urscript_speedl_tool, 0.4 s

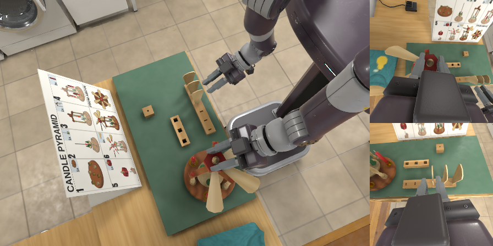R 55 794 431, -74 59 -33, -46 -8 88, 24. L 53 635 136, -75 65 -15, -20 -1 98, 34. Camera 932, -4 94 35, 100 4 0

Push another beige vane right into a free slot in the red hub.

speedl(in_tool([-0.031, 0.005, 0.045, -0.05, -0.03, 0.25]), a=5) # right
rq_move(191) # right
speedl(in_tool([0.000, 0.000, 0.000, 0.00, 0.00, 0.00]), a=5) # left
rq_move(164) # left
